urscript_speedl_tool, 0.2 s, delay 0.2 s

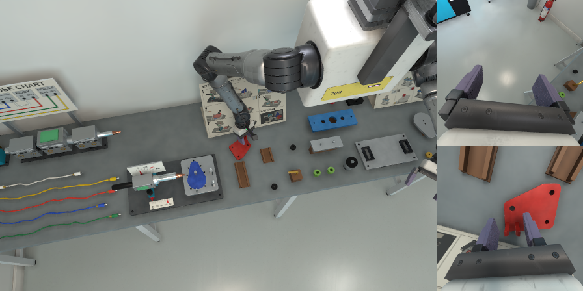R 123 1365 679, 18 95 -26, -76 -3 -65, 47. L 740 1091 327, -44 56 -70, -82 6 57, 94. Base. Camera 1411, -1 91 42, 100 1 0

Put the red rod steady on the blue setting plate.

speedl(in_tool([-0.002, 0.005, 0.014, -0.03, -0.04, 0.06]), a=5) # right
rq_move(127) # right
speedl(in_tool([0.000, 0.000, 0.000, 0.00, 0.00, 0.00]), a=5) # left
rq_move(0) # left
set_base([0.000, 0.000, 0.00])
